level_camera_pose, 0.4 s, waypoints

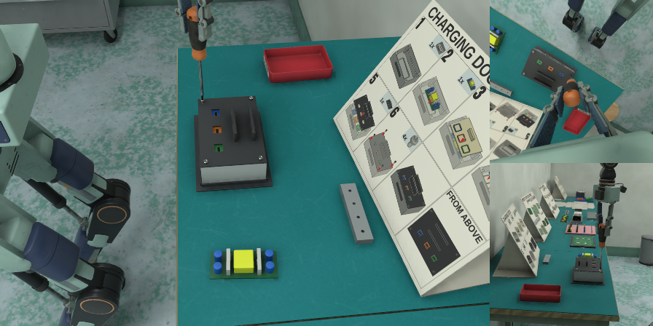R -87 451 750, 0 100 -1, -78 1 62, 31. Base. Camera 687, 0 74 68, 100 0 0
R478613437500600499422501562031 B500500500

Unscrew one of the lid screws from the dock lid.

R478614437501600500400501501000
